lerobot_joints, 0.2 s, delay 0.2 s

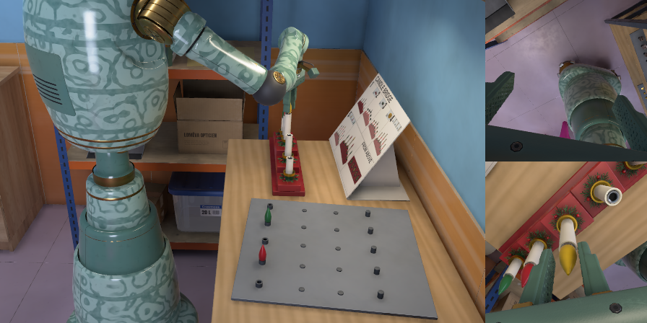R joints 45 36 -39 89 98 -130 -26, 489 -281 216, 0 0 -100, -97 -23 0, 27. L joints 80 58 -89 117 110 -101 90, 398 262 271, 1 0 -100, 0 -100 0, 110. Torso joints 438. Base. Camera -768 -1257 849, 65 60 -47, 69 -72 1
{"right_j1.pos": 44.9, "right_j2.pos": 35.6, "right_j3.pos": -39.3, "right_j4.pos": 88.7, "right_j5.pos": 97.9, "right_j6.pos": -129.5, "right_j7.pos": -25.6, "right_grip.pos": 24, "left_j1.pos": 79.8, "left_j2.pos": 58.3, "left_j3.pos": -89.0, "left_j4.pos": 116.6, "left_j5.pos": 109.8, "left_j6.pos": -100.7, "left_j7.pos": 90.0, "left_grip.pos": 100, "t1.pos": 438.2, "forward.pos": 0.0, "left.pos": 0.0, "turn_left.pos": 0.0}

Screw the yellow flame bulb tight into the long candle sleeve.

{"right_j1.pos": 43.4, "right_j2.pos": 34.2, "right_j3.pos": -36.4, "right_j4.pos": 89.1, "right_j5.pos": 96.9, "right_j6.pos": -131.9, "right_j7.pos": -77.5, "right_grip.pos": 24, "left_j1.pos": 79.7, "left_j2.pos": 58.2, "left_j3.pos": -89.0, "left_j4.pos": 116.5, "left_j5.pos": 109.8, "left_j6.pos": -100.7, "left_j7.pos": 90.0, "left_grip.pos": 100, "t1.pos": 438.5, "forward.pos": 0.0, "left.pos": 0.0, "turn_left.pos": 0.0}
